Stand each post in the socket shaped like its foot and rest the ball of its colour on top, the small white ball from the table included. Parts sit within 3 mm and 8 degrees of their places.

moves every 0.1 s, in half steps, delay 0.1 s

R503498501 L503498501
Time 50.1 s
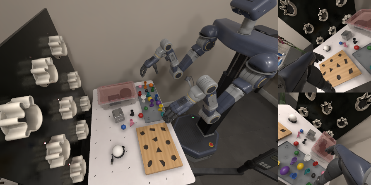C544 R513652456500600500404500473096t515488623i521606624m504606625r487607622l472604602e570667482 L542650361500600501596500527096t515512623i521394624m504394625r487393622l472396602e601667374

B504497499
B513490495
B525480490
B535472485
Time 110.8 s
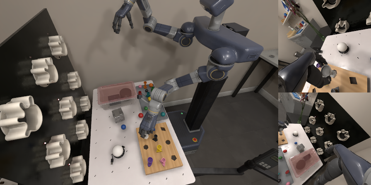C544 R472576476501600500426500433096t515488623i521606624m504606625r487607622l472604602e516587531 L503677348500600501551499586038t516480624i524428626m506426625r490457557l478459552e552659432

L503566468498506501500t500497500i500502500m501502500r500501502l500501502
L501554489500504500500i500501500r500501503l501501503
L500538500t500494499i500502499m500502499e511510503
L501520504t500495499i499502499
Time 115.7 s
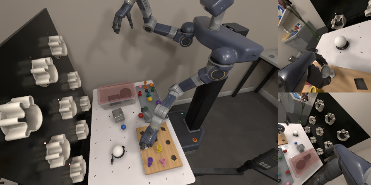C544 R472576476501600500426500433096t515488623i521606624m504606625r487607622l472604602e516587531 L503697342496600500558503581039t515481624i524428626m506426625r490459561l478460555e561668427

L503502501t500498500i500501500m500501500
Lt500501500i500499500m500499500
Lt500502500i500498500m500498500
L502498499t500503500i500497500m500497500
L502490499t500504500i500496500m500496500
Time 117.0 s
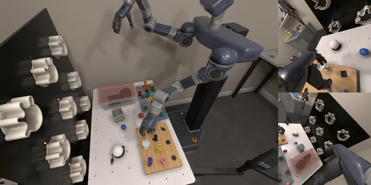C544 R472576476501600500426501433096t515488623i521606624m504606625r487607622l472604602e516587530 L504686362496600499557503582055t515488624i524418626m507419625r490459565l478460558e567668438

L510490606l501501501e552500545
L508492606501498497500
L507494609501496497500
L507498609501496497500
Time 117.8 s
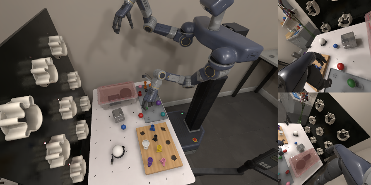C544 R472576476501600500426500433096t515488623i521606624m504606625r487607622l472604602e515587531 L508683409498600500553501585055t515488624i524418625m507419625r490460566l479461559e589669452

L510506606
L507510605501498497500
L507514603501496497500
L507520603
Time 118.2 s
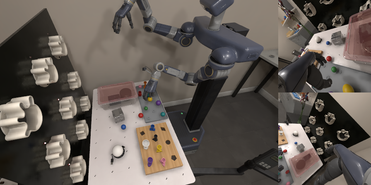C544 R472576476501600500426500433096t515488623i521606624m504606625r487607622l472604602e515587530 L509685432499600500551501586055t515488624i524418625m507419625r490460566l479461559e596666458

L508526600500498500500e511482522
L508534586e508484519
L507540569502498499500
L505540544
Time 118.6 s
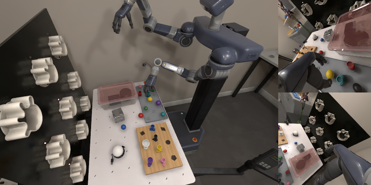C544 R472576476501600500426500433096t515488623i521606624m504606625r487607622l472604602e515587530 L511691454499600499549501587055t515488624i524418625m507419625r490460566l479461559e599663462

L504534520
L503524503
L502512499
hold
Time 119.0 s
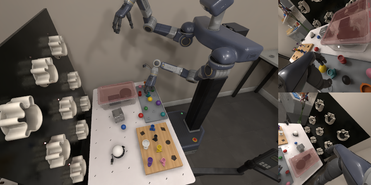C544 R472576476501600500426500433096t515488623i521606624m504606625r487607622l472604602e515587530 L511698460499600500549500587055t515488624i524418625m507419625r490460566l479461559e599663461

hold
L503520497t500498500i500502500m500501500
L503538497t500495500i500505500m500505500
L501538497t500495500
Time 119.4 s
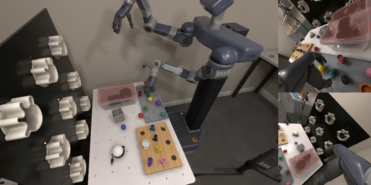C544 R472576476501600500426500433096t515488623i521606624m504606625r487607622l472604602e515587530 L511700460499600500549500587054t515488624i524419625m507419625r490460566l479461559e599664461

L501524497t500496500i500505500m500505500
L502512499t500496500i500505500m500505500
Lt500496500
Lt500499500i499500500m500501500
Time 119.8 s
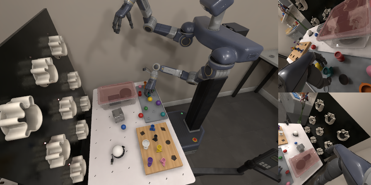C544 R472576476501600500426500433096t515488623i521606624m504606625r487607622l472604602e515587530 L511706460499600500549500587042t515482624i524425625m507425625r490460566l479461559e599666459

Lt500494499i499502500m500503499r500500498l500500498
Lt500495500i500505500m500504500r500500501l500500501
Lr500500501l500500501
Lt500497500i500501500r500499500l501500500
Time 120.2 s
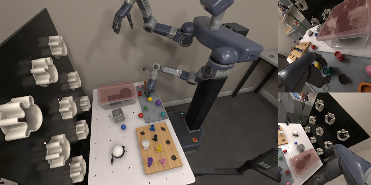C544 R472576476501600500426500433096t515488623i521606624m504606625r487607622l472604602e515587530 L511706460499600500549500587031t516476624i524430625m506430625r490460566l479461559e599666459

Lt499499500i500501500m500502500r499500500l501500500
Lt499497500i500503500m500505500r499500500l500500501
Lt500497500r500500501l500500501
Lt500496500i500503500m500504500
Lt500497500i500504500
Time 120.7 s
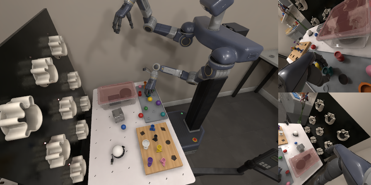C544 R472576476501600500426500433096t515488623i521606624m504606625r487607622l472604602e515587530 L511706460499600500549500587024t515473624i524434625m506435625r490460566l479461560e599666459

Lt500499499i500499500r500500499l500500499
Lt500497499i500499500m500502499r500500497l500500498
L501496497l500500497
L503474497t500496500i500502500m500503499r500500497
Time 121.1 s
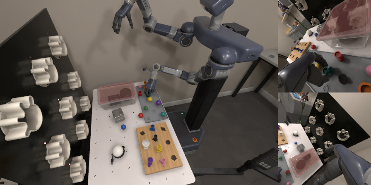C544 R472576476501600500426500433096t515488623i521606624m504606625r487607622l472604602e515587530 L511706460499600500549500587022t515472624i524434625m506436625r490460565l479461559e599666459

L505450494r500500497l501500497e498486515
L507434481500506500500r500500497l501499498e504488513
L513430460500512500500t500495499m500504499l500499498
L521446433500520500500i500502500r500499498
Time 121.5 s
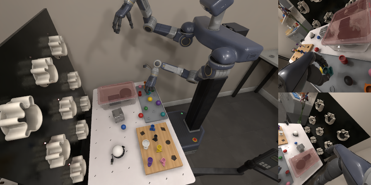C544 R472576476501600500426500433096t515488623i521606624m504606625r487607622l472604602e515587530 L512695457499600501551500586021t515471624i524435625m507436625r490460561l479460555e600664461

L527470412500526500500t500494499m500505499l500499499
L529484403500528500500t500493498r500499498l500499498
L530486401500530500500t500492498i499502499m499505498r500499498
L530490401498532501500r500499498l500499498e512550410
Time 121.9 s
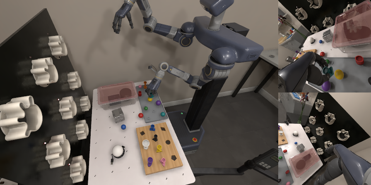C544 R472576476501600500426500433096t515488623i521606624m504606625r487607622l472604602e515587530 L517689439499600501567500574020t515470624i524436625m507436626r490459559l478459553e605671452

L528494401498534501500r500499498e504556377
L528498401499534498500i500503499l500500499e501550353
L527500399499536498500r499499498e510534342
L529504399500536500500e526514341
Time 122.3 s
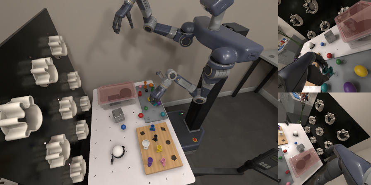C544 R472576476501600500426500433096t515488623i521606624m504606625r487607622l472604602e515587531 L522688417500600500584500555019t515470624i524436625m506437625r490457557l478458552e607682426

L532504402502534499500e544496350
L533504404502532499500e556478370
L531506405500532500500e566466396
L531510405500530500500e572462423
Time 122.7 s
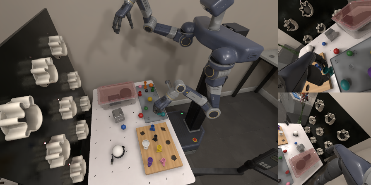C544 R472576476501600500426500433096t515488623i521606624m504606625r487607622l472604602e515587531 L528689396500600500595500532019t515470624i524436625m506437625r489457556l478459552e615682393

L528516410502528499500
L524526423502524499500
L518532444501516502500
L509532470501508502500
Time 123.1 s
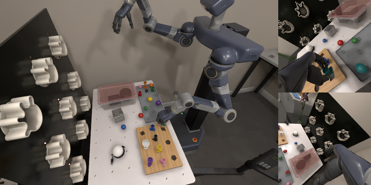C544 R472576476501600500426500433096t515488623i521606624m504606625r487607622l472604602e515587531 L534693377501600500599499513019t515470624i524436625m506437625r489457556l478459552e630674380

L504530492
L503520501
L503508501
L503502501
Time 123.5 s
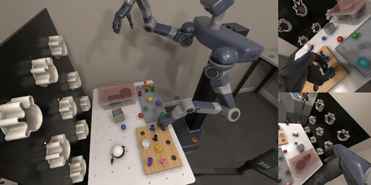C544 R472576476501600500426500433096t515488623i521606624m504606625r487607622l472604602e515587530 L534699375500600501599500510019t515470624i524436625m506437625r489457556l478459552e634672381

L503502501
hold
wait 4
L501498502
L501498504t499492498i499502500l501500499
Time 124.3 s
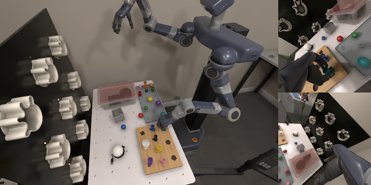C544 R472576476501600500426500433096t515488623i521606624m504606625r487607622l472604602e515587530 L534699375500600501599500510019t515470624i524436625m506437625r489457556l478459552e635672381

hold
hold
hold
L503500501498504501500
